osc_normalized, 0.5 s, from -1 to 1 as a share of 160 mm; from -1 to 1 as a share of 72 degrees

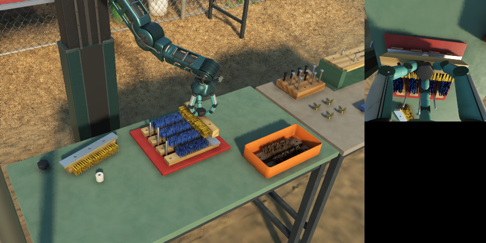R 468 223 127, 0 0 -100, 89 -46 0, 39, tips 0 -29 152, 24 14 152, -23 13 152. Base. Camera 1438 -613 1044, -63 48 -61, 58 81 4

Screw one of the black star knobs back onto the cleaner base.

[-0.001, -0.002, -0.003, -0.004, -0.001, -0.659, 0.76, 0.000, 0.140, -0.064, -0.179, -0.099, -0.103, 0.176, -0.099, -0.104, 0.000, 0.000, 0.000]
